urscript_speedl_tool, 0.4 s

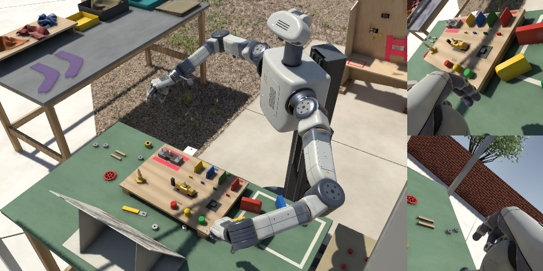R -263 1006 1420, -43 87 -25, -76 -50 -43, 28, tips 15 17 124, 15 77 126, 6 43 74, -10 40 66, -21 40 59. L 51 1042 680, 0 100 0, 42 1 -91, 50, tips 15 -14 124, 23 -80 126, 6 -79 125, -10 -40 66, -21 -39 59. Base. Camera 2013, -2 65 76, 100 3 0

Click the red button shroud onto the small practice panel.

speedl(in_tool([0.000, 0.000, 0.000, 0.00, 0.00, 0.00]), a=5) # right
rq_move(180) # right
set_thumb([0.000, 0.000, 0.000]) # right
set_index([0.000, 0.000, 0.000]) # right
set_middle([0.000, 0.000, 0.000]) # right
set_ring([0.000, 0.000, 0.000]) # right
set_little([0.000, 0.000, 0.000]) # right
speedl(in_tool([0.070, 0.197, 0.074, 0.00, 0.00, 0.23]), a=5) # left
rq_move(121) # left
set_thumb([0.000, 0.000, 0.000]) # left
set_index([0.000, 0.000, 0.000]) # left
set_middle([0.000, 0.000, 0.000]) # left
set_ring([0.000, 0.000, 0.000]) # left
set_little([0.000, 0.000, 0.000]) # left
set_base([0.000, 0.000, 0.000])
